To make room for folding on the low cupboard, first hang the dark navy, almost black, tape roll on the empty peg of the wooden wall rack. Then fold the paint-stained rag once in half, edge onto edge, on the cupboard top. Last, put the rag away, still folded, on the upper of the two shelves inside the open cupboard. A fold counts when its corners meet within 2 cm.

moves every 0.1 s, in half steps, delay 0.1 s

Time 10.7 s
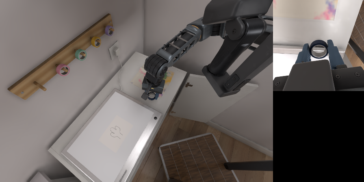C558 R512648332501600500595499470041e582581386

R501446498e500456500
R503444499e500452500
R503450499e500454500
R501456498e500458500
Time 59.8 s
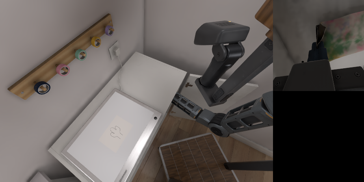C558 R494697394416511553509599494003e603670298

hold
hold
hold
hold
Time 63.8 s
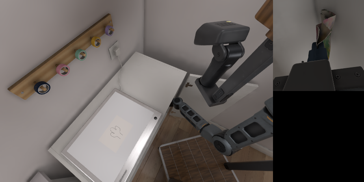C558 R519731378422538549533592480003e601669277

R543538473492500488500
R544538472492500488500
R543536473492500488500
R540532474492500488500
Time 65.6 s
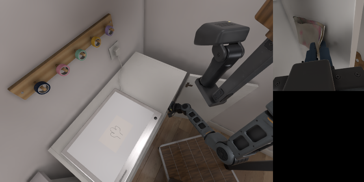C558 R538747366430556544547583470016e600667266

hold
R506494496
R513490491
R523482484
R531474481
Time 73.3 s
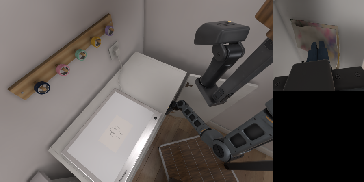C558 R534747369435564541554577466005e597667270

R521498483
R525500483
R527500484
R524500485
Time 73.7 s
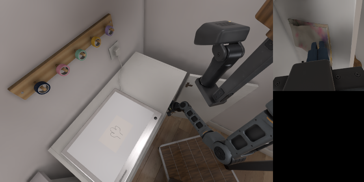C558 R539748366435564541554577466005e597666266

R517500486
R510500492
hold
hold
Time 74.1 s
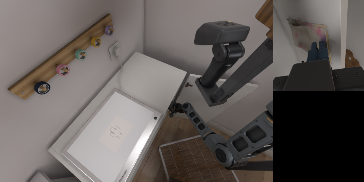C558 R542748364435564541554577466005e598665264

hold
R500490500
R497486503
R485488509
R479496512
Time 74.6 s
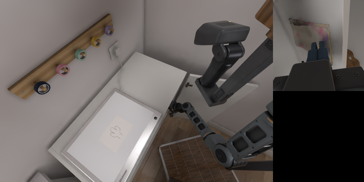C558 R542747365435564541554577466005e597665263

R484504510
R491510505
hold
R501500498
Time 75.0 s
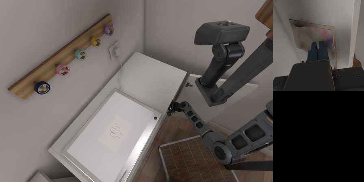C558 R538748367435564541554577466005e597666266

R504500495
R510500493
R517498488
R523498482
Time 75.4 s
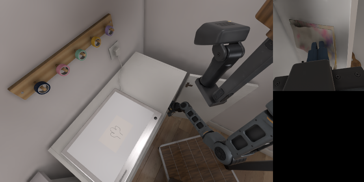C558 R540748366435564541554577466005e598666266

R530500478
R531500479
R531498479
R529498480
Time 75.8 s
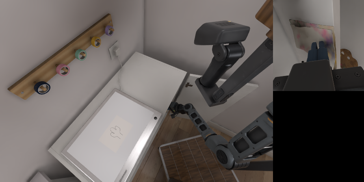C558 R545748362435564541554577466005e598665262

R524500485
R516500490
hold
R503498497
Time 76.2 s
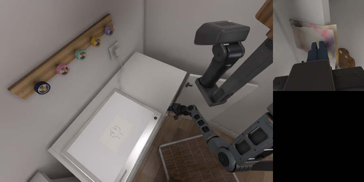C558 R550748360435564541554577466005e598664259

R502498496
hold
hold
hold
R507494494502500505500
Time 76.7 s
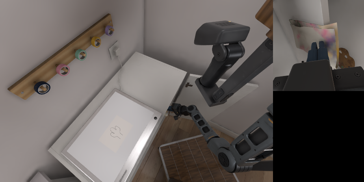C558 R550748359435564541554577466005e598664259

R515488487506500511500
R524484480511500520500
R531484475514500526500
R538490474517500530500
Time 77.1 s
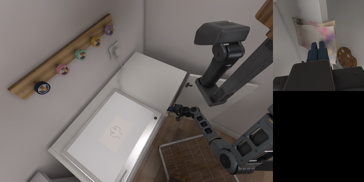C558 R553746357430557543548582469005e600663256

R537496477519502531537
R529502485518502528500
R518506489517500525500
R510510492515500524500
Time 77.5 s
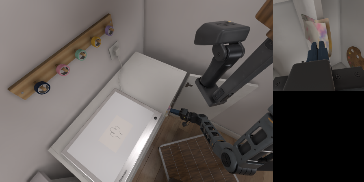C558 R560746352421535550529594480005e601664257

R506514496514500522500
R500516500511500518500
R497514503510500518500
R489512504509500515500
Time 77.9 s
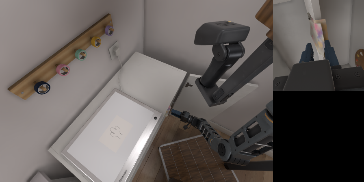C558 R561750351417517553514599491033e602667267

R486510507506500511500
R479506512504498506500
R470502517
R473498516
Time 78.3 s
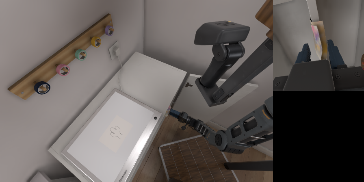C558 R558752353416507553506600496042e604669278

R482496510
R491498505
hold
hold
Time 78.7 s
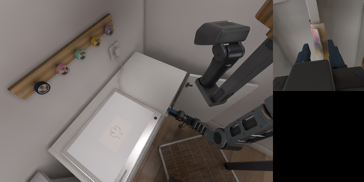C558 R554752356415507553506600496042e603669281

hold
R500492500500500500484
R500490500500500500470
R500490500
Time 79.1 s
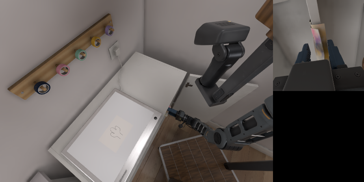C558 R554752356415507553506600496042e603669280

R499488502500502500461
R498488499
R498490499
hold
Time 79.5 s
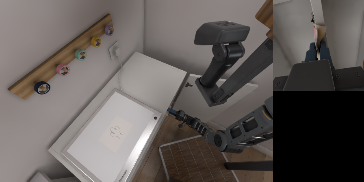C558 R554750356416507554506600495008e603669278

hold
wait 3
R503498499502498501540
R503500499503498503540
R503502499503500503540
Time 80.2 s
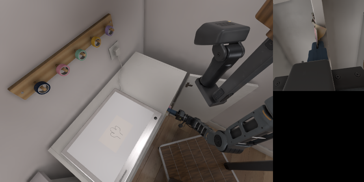C558 R554750356416507553506600496003e603669278

R502504496504500506540
R502506496504500506539
R503506499504500506500
R503504497503500503500
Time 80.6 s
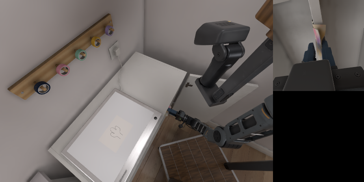C558 R554752356415503553502600498023e604670283

R503500499503500503500
R501498498
hold
hold
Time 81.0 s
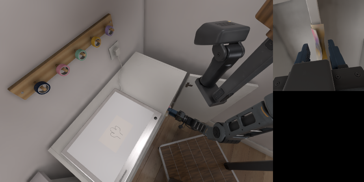C558 R555753356415500553500600500044e605670288

hold
R498500499496498494500
R496502500492498488500
R489504504493500486500
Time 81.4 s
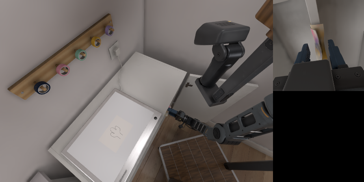C558 R554753356415503553503600498044e605670287

R482502511494502489500
R469500519
R464498521499500497489
R472500518
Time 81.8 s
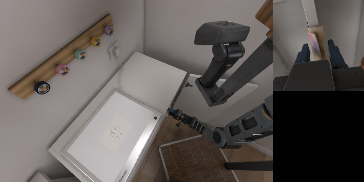C558 R549754359416510553509599495044e603670282

R484502510
R494502504
R498500499
hold
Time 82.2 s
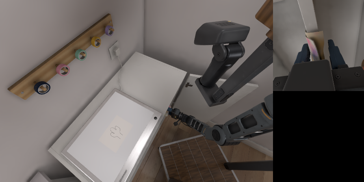C558 R546755361416511553509599494044e603670286

hold
hold
hold
hold
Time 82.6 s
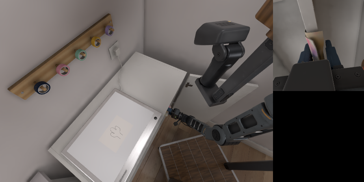C558 R546755361416511553509599494033e603670286

hold
R500498500
hold
R501500498
R501500498
hold
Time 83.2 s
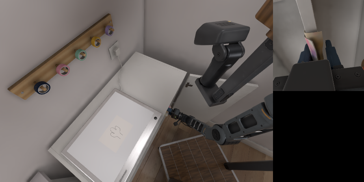C558 R546755361416511553509599495034e603670287

R500500500
hold
hold
R503498497
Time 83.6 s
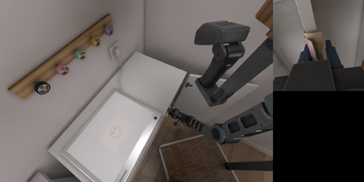C558 R546755361416510553509599495034e603670287

R507498494
R510500492
R512500492
R510500493
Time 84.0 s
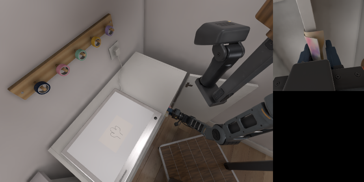C558 R547755360416510553509599495034e603670286

hold
R502498496500500500497
R502498496500500500496
R501500498498500499509
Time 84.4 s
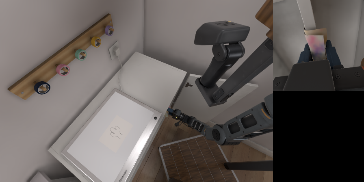C558 R548755360416510553509599495034e603670286

hold
hold
hold
hold
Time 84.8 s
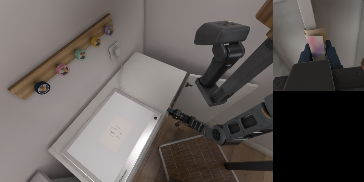C558 R548755360416510553509599495033e603670286

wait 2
R503498497
R507494494
R509492491
R511490490
